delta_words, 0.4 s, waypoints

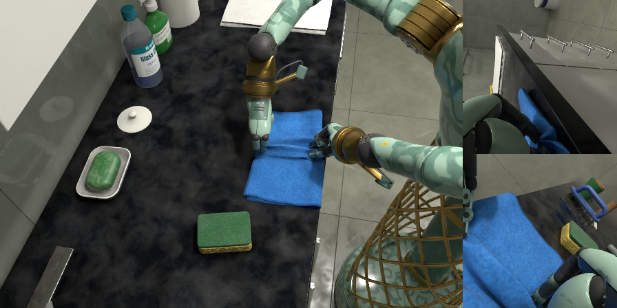R 12 705 530, -1 100 -1, -18 -1 -98, 0, tips 13 28 106, 14 44 106, 6 38 53. L 115 710 513, -56 83 10, -17 0 -98, 0, tips 10 -36 105, 13 -51 106, 6 -38 52. Camera 724, -6 81 59, 100 7 0

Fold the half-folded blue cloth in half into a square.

R down 6 away 1 tipaway 0 open 25t500484499i499523499m500498507 L down 3 tipaway 0 open 26t503525499i500484499m500501506
